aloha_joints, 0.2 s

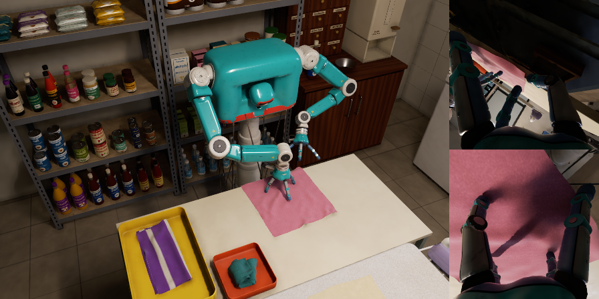R joints 48 9 -71 79 47 -85 -14, 364 0 12, 0 0 -100, 1 100 0, 126, tips 0 -73 123, 92 0 112, 0 73 123, -92 0 112. L joints 6 56 -82 127 -39 -51 79, 235 177 25, 66 -39 -64, -55 33 -77, 16, tips 0 15 123, 96 0 109, 0 -15 123, -96 0 108. Torso joints 575. Base. Camera 1444 -677 1307, -72 26 -64, 36 93 -2
[0.107, 0.972, -1.424, 2.221, -0.678, -0.882, 1.378, 0.13, 0.000, 0.015, 0.123, 0.096, 0.000, 0.109, 0.000, -0.015, 0.123, -0.096, 0.000, 0.108, 0.835, 0.158, -1.231, 1.384, 0.823, -1.487, -0.253, 1.00, 0.000, -0.073, 0.123, 0.092, 0.000, 0.112, 0.000, 0.073, 0.123, -0.092, 0.000, 0.112, 0.575, 0.000, 0.000, 0.000]

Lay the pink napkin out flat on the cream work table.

[0.107, 0.972, -1.424, 2.221, -0.678, -0.882, 1.378, 0.13, 0.000, 0.015, 0.123, 0.096, 0.000, 0.109, 0.000, -0.014, 0.124, -0.096, 0.000, 0.108, 0.826, 0.160, -1.239, 1.407, 0.815, -1.496, -0.235, 1.00, 0.000, -0.072, 0.123, 0.096, 0.000, 0.108, 0.000, 0.072, 0.124, -0.096, 0.000, 0.108, 0.575, 0.000, 0.000, 0.000]
